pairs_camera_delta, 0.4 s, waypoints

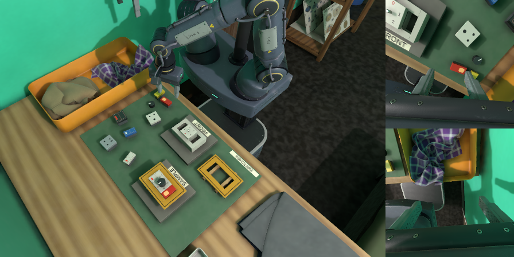R -251 -475 1025, 0 55 84, -67 -62 40, 110. L -91 -137 977, 0 55 84, -93 -31 20, 58. Base. Camera 866, 0 -55 -84

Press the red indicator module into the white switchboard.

L: position x=-16 y=-3 z=+47 rotation rx=-0.3 ry=+8.9 rz=+14.0 | base forward=+0 left=+0 turn_left=+0.0
